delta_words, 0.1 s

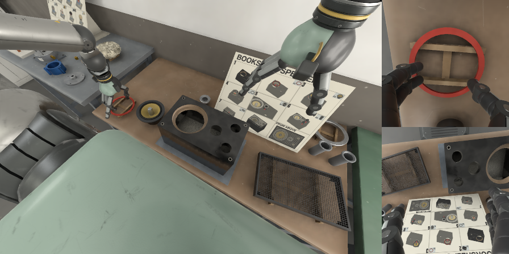R 201 234 227, 0 100 0, -85 0 52, 126, tips 0 -75 145, 23 74 147, 0 74 147, -23 74 147. L -359 536 479, -1 100 0, 51 0 86, 68, tips 0 44 145, 23 -42 146, 0 -42 146, -23 -103 129. Base. Camera 587, 0 85 52, 100 0 0

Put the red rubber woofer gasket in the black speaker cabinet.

L down 6 near 1 close 1t500501500i500500500m500500500r500500500 B500500500
